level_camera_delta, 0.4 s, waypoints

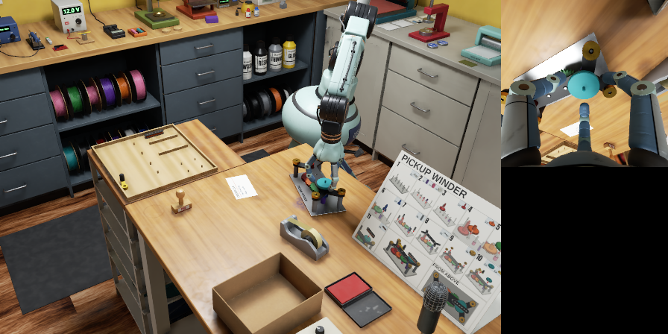R 246 920 1288, -1 100 -1, -69 -2 -72, 64, tips 0 -40 146, 34 20 147, -35 20 147. Base. Camera 1824, 0 56 83, 100 -1 0

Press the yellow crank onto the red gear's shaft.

R502480501500514500491t500505500i497498500m504498500 B500500500
